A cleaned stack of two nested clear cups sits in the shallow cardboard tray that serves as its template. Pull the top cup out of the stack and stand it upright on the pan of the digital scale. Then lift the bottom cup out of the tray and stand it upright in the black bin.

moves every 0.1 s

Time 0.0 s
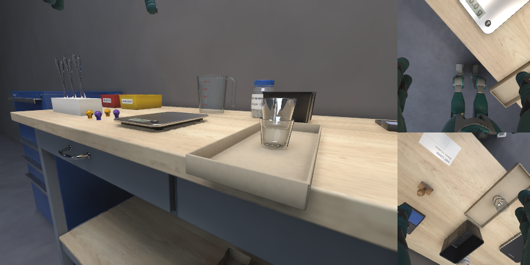C513 R568451294500600500402500483126t500425646i512574647m488574647e617418243 L463467335500600500599500517126t500575645i512426647m488426647e418441286

Rt500501500i500499500m500499500
R502504500500499500500t500509500i500491500m500491500
R506509500501497500500t500512500i500488500m500488500
R513517500501495501500t500511500i500489500m500489500
R520525500501493501500t500508499i500490499m500490499e527532505
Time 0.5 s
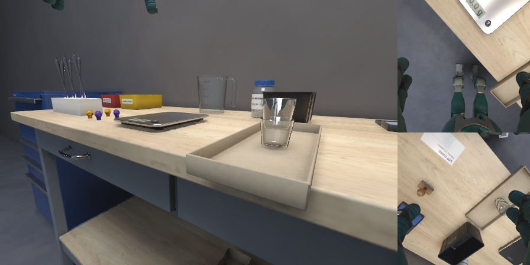C513 R572456294499600502403499477107t500437646i512561647m488561647e621423244 L463467335500600500599500517126t500575645i512426647m488426647e418441286

R521529500501491501500t500507500i500489500m500489500e524530499
R519529500502491501500t500506500i500489500m500489500e516519487
R517528500502491500500t500506500i500488500m500488500e507505474
R514533502501491500500t500507500i500489500m500489500
R509539505501490501500t500507500i500489500m500489500e505507486
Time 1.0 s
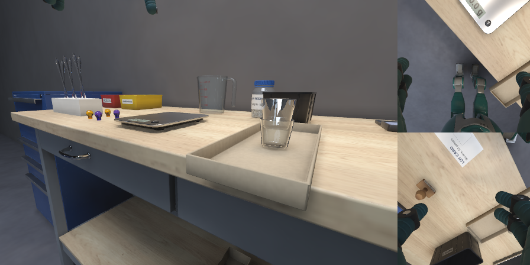C513 R581474295497600504408499460081t500447646i512545647m488545647e629432237 L463467335500600500599500517126t500575645i512426647m488426647e418441286

R496538510502489502500t500508500i500495500m500495500e506510504
R481533514503489501500t500509500i500496500m500496500e505511522
R469525515502489501500t500509500i500498500m500498500e505518541
R463518515502489501500t500499500i500497500m500497500e504529556
R461513515502489502500t500507499i500490499m500490499
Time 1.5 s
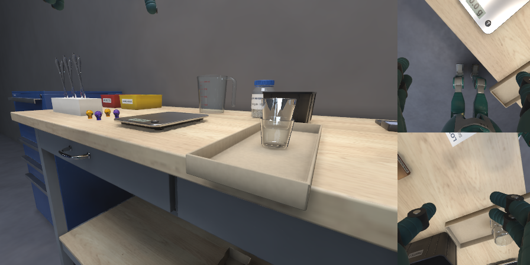C513 R568488303493600507419499441067t500455646i512539647m488539647e632442253 L463467335500600500599500517126t500575645i512426647m488426647e418441285

R459510515502489502500t500500499i500499500m500499500
R458507515503489502500t500511499i500494499m500494499e479544569
R457506515503489502500t500502500i500504500m500504500
R457506514502489501500
R458507514502489501500e467512541
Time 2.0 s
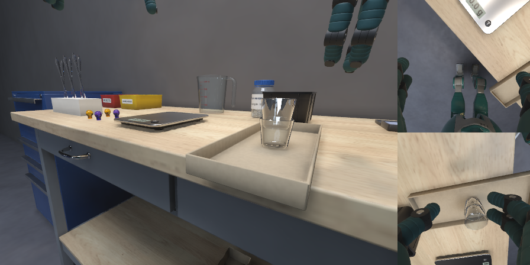C513 R544492311489599509433499426059t500461645i512537646m488537646e620463288 L463467335500600500599500517126t500575645i512426647m488426647e418441286

R461506514502490502500t500498500e471505530
R466505512502491502500e472506525
R474504508502493501500e479505518
R483503505501495501500e487501510
R492501503e496498503
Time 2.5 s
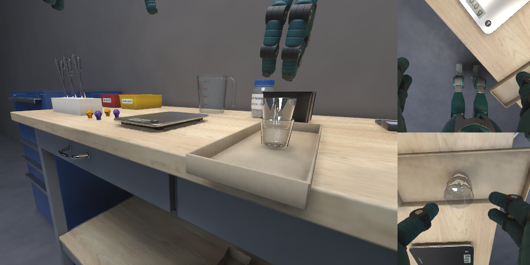C513 R530494316486599509444500417062t500460645i512538646m488538646e607465300 L463467335500600500599500517126t500575645i512426647m488426647e418441286

hold
hold
R501504502
R501509505
R501514506
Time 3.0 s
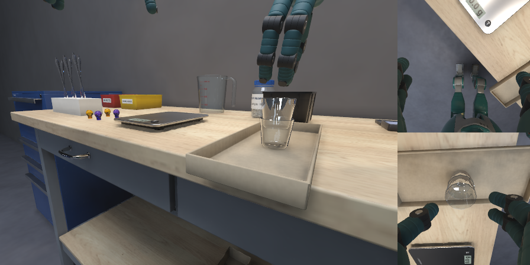C513 R530497317486599510444500417062t500460645i512538646m488538646e607466300 L463467335500600500599500517126t500575645i512426647m488426647e418441286

R501516504
R501517502
R501515501t500504500i500496500m500496500
R500512500t500505500i500495500m500495500
R500509500
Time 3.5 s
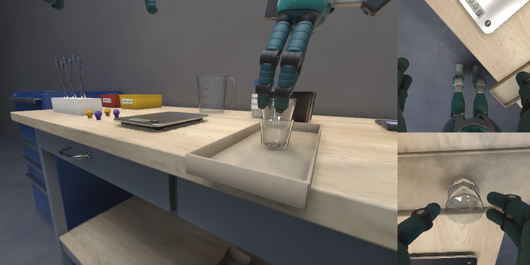C513 R530505318486599510444500417055t500463645i512535646m488535646e609470299 L463467335500600500599500517126t500575645i512426647m488426647e418441286

R500506500t500505500i500495500m500495500
Rt500505500i500495500m500495500
hold
Rt500506499i500495499m500495499
Rt500501500i500499500m500499500 L501501500500501500500t500496500i500504500m500504500
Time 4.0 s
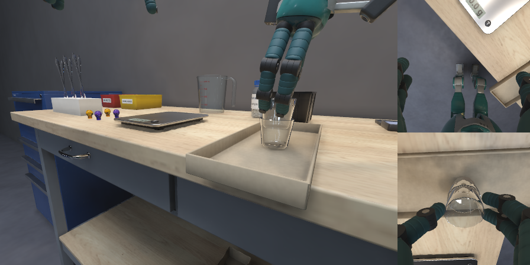C513 R530506318486599510444500417042t500470645i512529646m488529646e609470299 L463467335500600500599500517126t500575645i512426647m488426647e418441286

R499500498t500507499i500494499m500494499 L505504499502506497500t500488500i500512500m500512500e493500497
Rt500499501i500501501m500501501 L509507499504511494500t500488500i500512500m500512500e487499494
R500500501 L510508498505514492500t500490500i500511500m500511500e485500494
R502500504 L512509498505515492500t500493500i500511500m500511500e485503494
R501500501i500501500 L512510499505515492500t500494500i500511500m500511500e486505495
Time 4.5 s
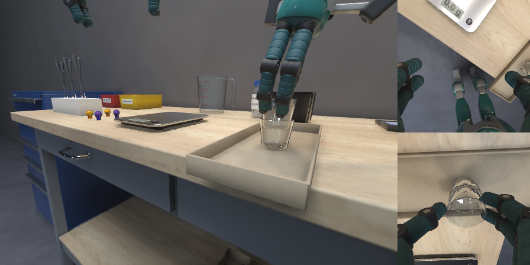C513 R530506319486599510444500417043t500470646i512529647m488529647e609470299 L468471334511599505599490496103t500561646i512441647m488441647e412441283

R499499497 L512510499505515492500t500494500i500511500m500511500e488510498
R499499499 L512510498505515492500t500494500i500511500m500511500
R502499503 L511510499505516491500t500493500i500511500m500511500
R501500501 L512510499505516491500t500492500i500510500m500510500
R498500497 L512510499505515492500t500491500i500505500m500505500
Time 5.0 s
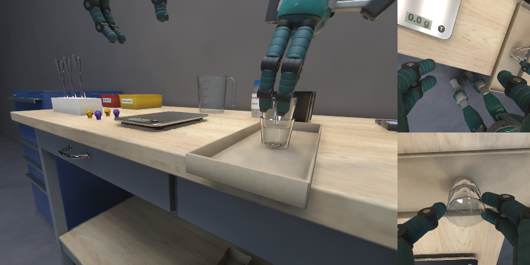C513 R530506318486598510444500417043t500469646i512530647m488530647e609470299 L476476334530595509590475463074t500550646i512459647m488459647e406448283

R499500499 L512510498505515492500t500491500i500503500m500503500
R502500503 L512510499505515492500t500491500
R501500501 L512510499505515492500t500497499i500506499m500506499e495521502
R498500497 L512510499505515491500i500501500m500501500
R499500499 L512511499505515491500t500495499i500504499m500504499
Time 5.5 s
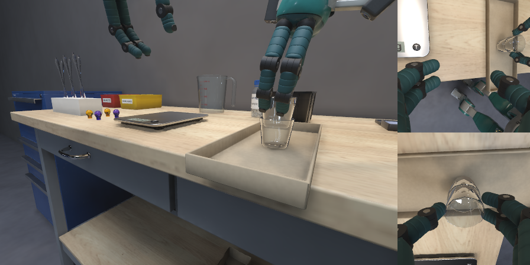C513 R530506318486598510444500417043t500469646i512530647m488530647e609470299 L483482333547588507570467437063t500542645i512463646m488463646e403458284

R502500503 L512510499506515492500t500498500i500498500m500498500
R501500501 L512510499506516492500
R498500497 L512511499505516492500
R499499499 L512511500505515492500
R502499503 L512510500505515492500
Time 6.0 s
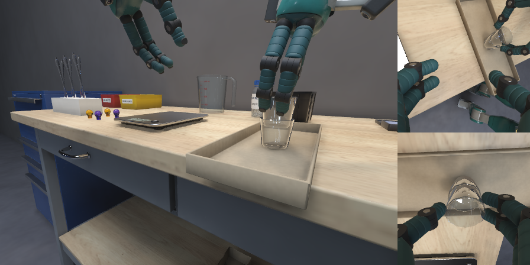C513 R530505318486599510444500417043t500469646i512530647m488530647e609470299 L490487332561579499543466416062t500540645i512461646m488461646e403468285

R501500501 L513510499505515492500
R499500497 L513510499505515492500
R499500499 L512511500505515492500
R502500503 L512511500505515492500
R501500501 L513511499505515492500
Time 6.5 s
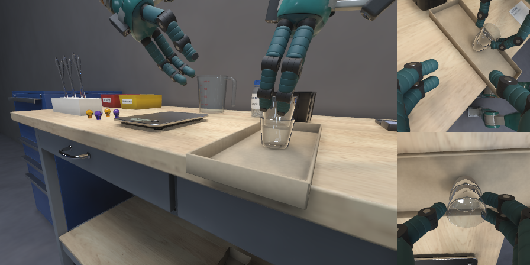C513 R531505319486599510444500417043t500469646i512530647m488530647e609470299 L497493331571570487512470405062t500540645i512461646m488461646e408478287

R498500497 L513510499505515492500
R499500499 L512510500505515492500
R502500503 L512511500505516492500
R501500501 L513511499505516492500
R498499497 L513510499505515492500
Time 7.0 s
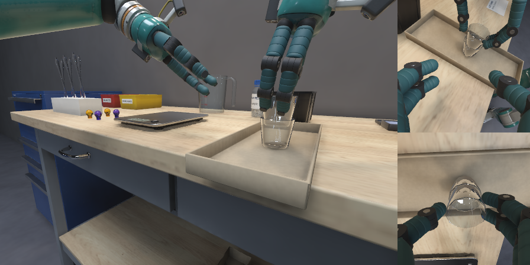C513 R530505318486599510444500417043t500469646i512530647m488530647e609470299 L504498331575560471479480404062t500540645i512461646m488461646e417485290

R499499499 L513510500506515492500
R502500503 L513510500506515492500
R501500501 L514510499505515492500
R498500497 L513510500505515492500
R499500499 L512509500505514493500
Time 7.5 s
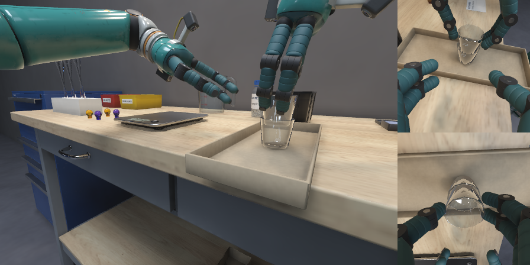C513 R530505318486599510444500417043t500469646i512530647m488530647e609470299 L511503330573552455451495413062t500540645i512461646m488461646e430489293

R502500503 L511508500505512494500
R501500501 L507505500503508496500
R498500497
R499499499
R502499503
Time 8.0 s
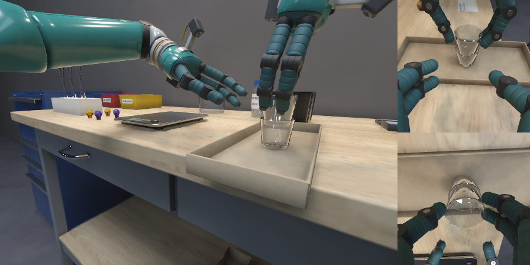C513 R530505318486599510444500417043t500469646i512530647m488530647e609470299 L514505330571550450443500418062t500540645i512461646m488461646e437488294

R501500501
R498500497
R499500499
R502500503
R501500501
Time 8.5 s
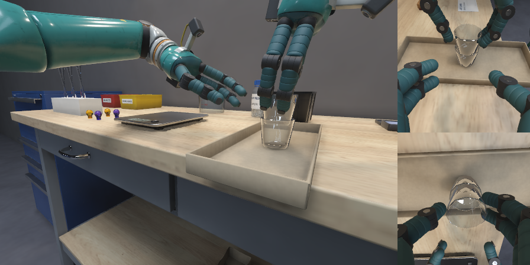C513 R531505319486599510444500417043t500469646i512530647m488530647e609470299 L514505330571550450443500418062t500540645i512461646m488461646e437488294

R498499497
hold
R501500501
hold
hold
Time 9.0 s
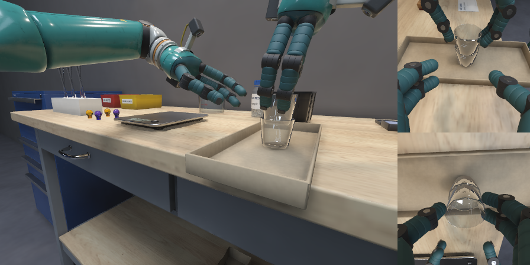C513 R530505318486599510444500417043t500469646i512530647m488530647e609470299 L514505330571550450443500418062t500540645i512461646m488461646e437488294

hold
R498499498 L504504495t500497500i500503500m500503500
R498499497 L510508490t500495500
R500499500 L514512487t500497500
R502499503 L517514485t500494500i500505500m500505500
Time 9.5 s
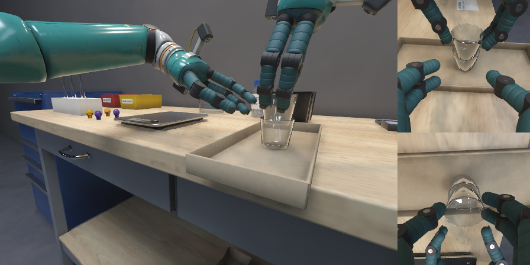C513 R530504318486599510444500417043t500469646i512530647m488530647e609470300 L518509326571550450443500418056t500537645i512464646m488464646e436492293

R501500501 L517514485t500500501i500501500m500501500
R498500497 L515512487t500501500
R499500499 L514511489t500502500
R502500503 L513510491
R501500501 L512508492
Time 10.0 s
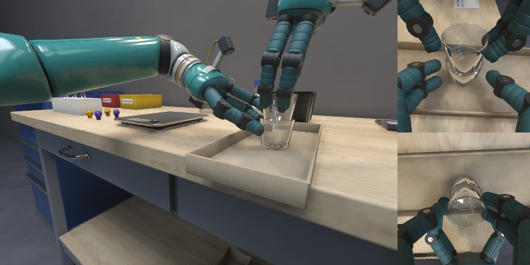C513 R531504318486599510444500417043t500469646i512530647m488530647e609470299 L526515319571550450443500418055t500536646i512465646m488465646e437498292

R498500497 L510507493
R499500499 L506504496
R502500503 L502501499
R501500501
R498500497
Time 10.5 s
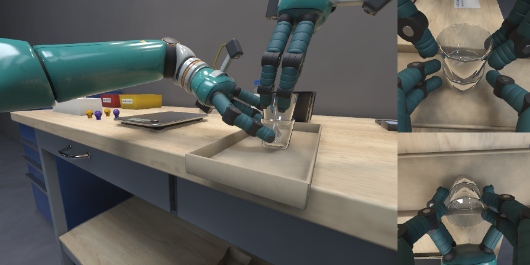C513 R530504318486598510444500417043t500469646i512530647m488530647e609470299 L529516318571550450443500418055t500536646i512465646m488465646e438499291

R499499499
R502500503
R501500501
R498500497
R499499499
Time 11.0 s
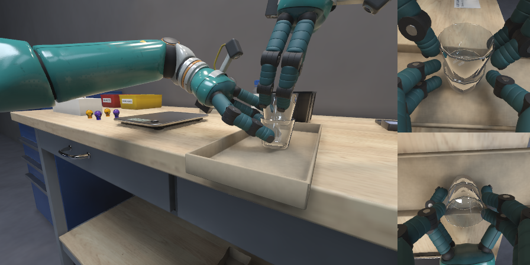C513 R530504318486598510444500417043t500469646i512530647m488530647e609470300 L528516318571550450443500418055t500536646i512465646m488465646e438499291

R502500503
hold
R500500499
hold
R499500499t500506500i500495500m500494500 Lt500495500i500505500m500505500
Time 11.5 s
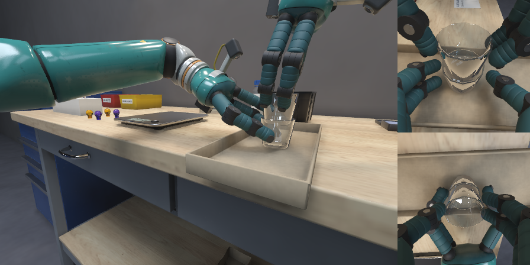C513 R530504318486599510444500417043t500469646i512530647m488530647e609470299 L528516318571550450443500418055t500536646i512465646m488465646e438499291

hold
Ri500495500 Lt500495500
Rt500503499i500498499m500497499 Lt500495500i500505500m500505500
Rt500510497i500493498m500492498 Lt500495500i500505500m500505500
Rt500517494i500488497m500487496 Lt500495500i500505500m500505500
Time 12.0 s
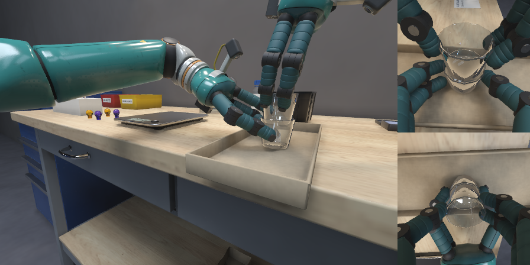C513 R530504318486599510444500417037t500472646i512527647m488527647e609470299 L528516318571550450443500418042t500530646i512471647m488471646e438499291

Rt500519493i500487496m500486495 Lt500498500i500499500m500505500
Ri500486497m500485496 Lt500500499i500499500m500505500
Rt500518494i500486496 Lm500505500
Lt500498500i500501500m500500499
Rm500485496 Lt500492499i500505499m500503499
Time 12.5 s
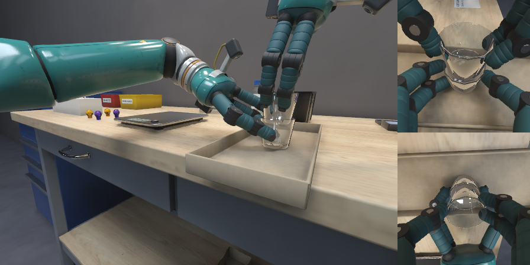C513 R530504318486599510444500417035t500474645i512526646m488526647e609470299 L528516318571550450443500418039t500529645i512470647m488476647e438499291

Lt500489498i500507499m500504499
R500499500 Lt500491498m500505499
R500498500 Lt500490497i500507498m500507498
R500496500 Lt500489497i500509498m500508498
R500495500 Lt500488497m500509498
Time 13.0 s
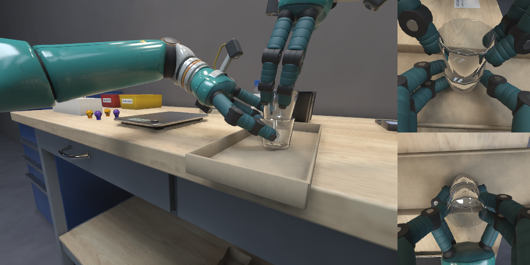C513 R530503318486598510444500417035t500474645i512526646m488526647e609469300 L528516318571550450443500418036t500527645i512472646m488476646e438499291

Lt500487496i500510498m500510498
R500499500
Lt500486496i500511498
Lm500511497
hold
R500499500t500515496i500488497m500487497 Lt500493498i500506499m500505499
R500498500t500513496i500489497m500489497 Lt500501500i500500499m500500501
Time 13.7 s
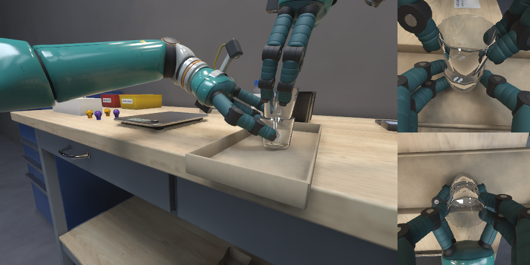C513 R530502318486599510444500417035t500474645i512526646m488526647e608469300 L528516318571550450443500418035t500526645i512472647m488476646e438499291

R500497500t500512497i500490498 Lt500502500i500498500m500498500
R500497500t500511497i500491498m500490498 L499500500t500503500i500497500m500497500
R500496500i500492498 Lt500503500i500496500m500496500
R500496500t500510497m500491498 Lt500507500i500492500m500490500
R500496500 L497497502t500507500i500494500m500490500
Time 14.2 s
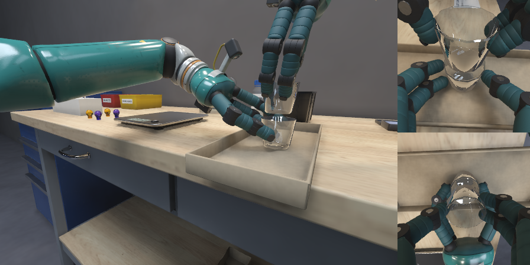C513 R530500318486598510444500417036t500473645i512526646m488526647e608468300 L528516318571550450443500418045t500531646i512467647m488472647e438499291

R500496500 L492493506t500506500i500497500
R500496500t500510498i500493498m500492498 L484486511
R500496500 L477480515
R499497500 L470477513
R500497500 L463477506
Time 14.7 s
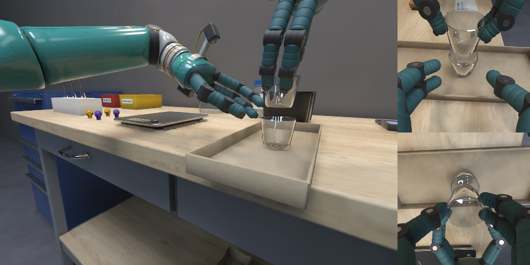C513 R530498318486598510444500417036t500473646i512526646m488526647e608467300 L518508323571550451443500418056t500537646i512464647m488464647e434494292

R498496502 L460480494
R495492506 L459484483
R489492514 L458488476e455504485
R480497526e478496514 L458488474
R473501534e472493516 L460489475
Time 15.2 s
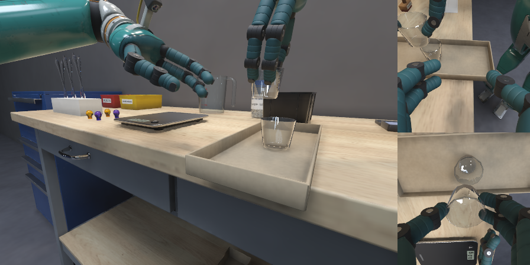C513 R525496324486599509444500417036t500473646i512526646m488526647e601466304 L495499315571550451443501418056t500537646i512464647m488464647e412494286

R470502538e468495517 L463490476
R469502540e464499517 L470491480
R469503540 L479494486
R469503541 L488495493
R468504541 L495499497
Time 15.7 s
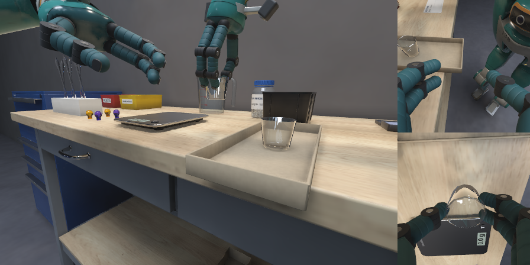C513 R509497346486599509444499417036t500473646i512526646m488526647e581465313 L481495306571550451443501418056t500537646i512464647m488464647e399495279

R468503540
R469503540
R469503539
R471503537
R473504535
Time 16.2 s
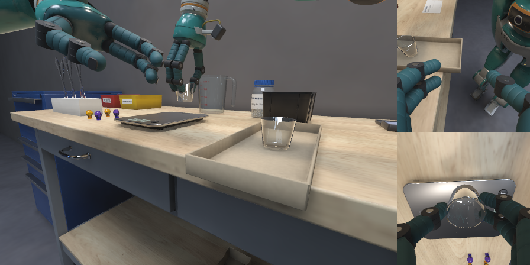C513 R492499367486599508444499417036t500473646i512526646m488526647e555463316 L481495305571550450443500418056t500537646i512464647m488464647e399495279

R477512530
R483519522
R491522512
R497521504
R500516501
